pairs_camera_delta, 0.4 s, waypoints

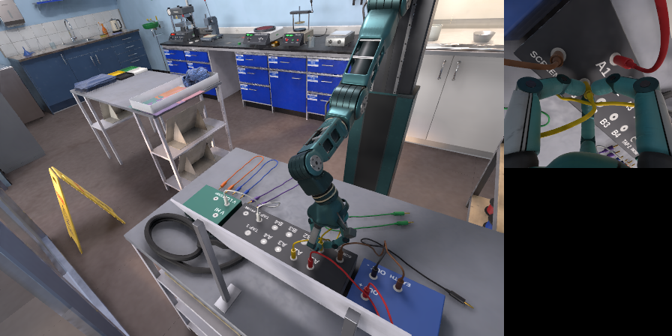R 186 213 692, -4 90 43, -97 -14 19, 10, tips 0 -13 137, 12 7 137, -12 7 137. Base. Camera 1503, -12 -79 -60

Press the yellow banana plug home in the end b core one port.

position x=+1 y=+3 z=+1 grip=-10 thumb thumb_x=+0 thumb_y=+10 thumb_z=-8 index index_x=-14 index_y=-8 index_z=-12 middle middle_x=+15 middle_y=-9 middle_z=-13 | base forward=+0 left=+0 turn_left=+0.0
